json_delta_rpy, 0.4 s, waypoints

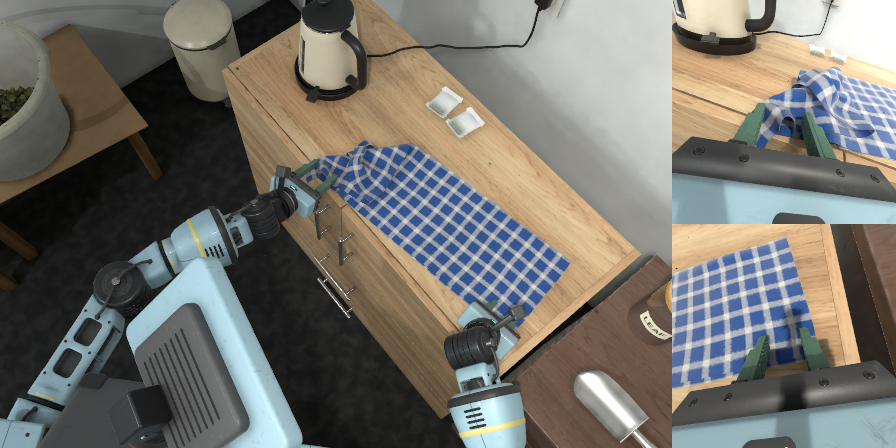R 490 -602 531, 56 -43 -71, -61 -79 0, 42. L 780 -184 533, 79 -52 -33, -55 -83 -1, 50. Camera 121 -319 1767, 39 7 -92, 12 -99 -2

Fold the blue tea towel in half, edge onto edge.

{"right": {"position": {"x": -0.2, "y": -0.5, "z": -4.1}, "rotation": {"roll": -0.1, "pitch": 0.1, "yaw": 0.6}, "grip": 0.33}, "left": {"position": {"x": 0.9, "y": -0.1, "z": -5.5}, "rotation": {"roll": 0.0, "pitch": 0.4, "yaw": 0.0}, "grip": 0.38}}
